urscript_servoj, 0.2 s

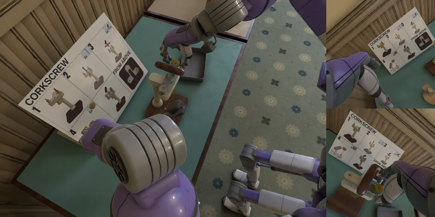R joints 144 32 -91 107 -106 83 -105, 551 -43 242, 0 1 -100, 100 3 0, 34, tips 15 22 124, 23 71 126, 6 71 126, -10 40 65. L joints 105 48 -24 109 60 -115 33, 530 275 297, 0 0 -100, -100 0 0, 96, tips 15 12 123, 21 -106 124, 4 -106 125, -13 -107 122. Torso joints 304. Camera 375 329 702, 25 -40 -88, -88 -48 -3
servoj([2.5209, 0.5581, -1.5879, 1.8699, -1.8529, 1.4567, -1.8385]) # right
rq_move(164) # right
set_thumb([0.015, 0.022, 0.124]) # right
set_index([0.023, 0.071, 0.126]) # right
set_middle([0.006, 0.071, 0.126]) # right
set_ring([-0.010, 0.040, 0.065]) # right
servoj([1.8262, 0.8290, -0.4105, 1.9006, 1.0489, -2.0124, 0.5777]) # left
rq_move(0) # left
set_thumb([0.015, 0.012, 0.123]) # left
set_index([0.021, -0.106, 0.124]) # left
set_middle([0.004, -0.106, 0.125]) # left
set_ring([-0.013, -0.107, 0.122]) # left
set_torso([0.304])

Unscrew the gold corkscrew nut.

servoj([2.5619, 0.4285, -1.6430, 1.7988, -1.8468, 1.6619, -1.4726]) # right
set_middle([0.006, 0.072, 0.125]) # right
servoj([1.8254, 0.8290, -0.4105, 1.9001, 1.0487, -2.0114, 0.5774]) # left
